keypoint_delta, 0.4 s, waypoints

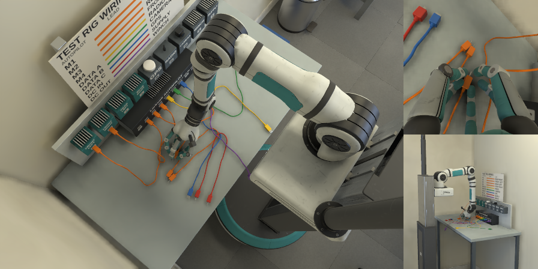R -81 1249 297, -42 66 -62, -67 24 70, 30, tips 0 -23 146, 22 -7 146, 13 19 146, -13 19 146, -20 -9 146. Base. Camera 2126, 2 96 29, 100 -2 0

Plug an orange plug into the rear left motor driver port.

R500504500479506521519492479t500524487i470510481m480473480r519473479l529514479 B500500500
